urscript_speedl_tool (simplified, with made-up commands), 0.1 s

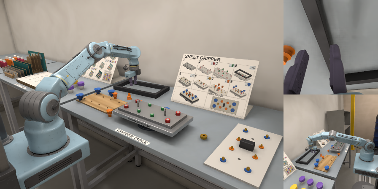R -65 446 1365, 0 100 1, 57 -1 82, 34. Base. Camera 1370, -1 37 93, 100 4 0

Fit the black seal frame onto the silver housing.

speedl(in_tool([-0.014, 0.005, 0.051, 0.00, 0.00, 0.00]), a=5)
rq_move(135)
set_base([0.000, 0.000, 0.00])
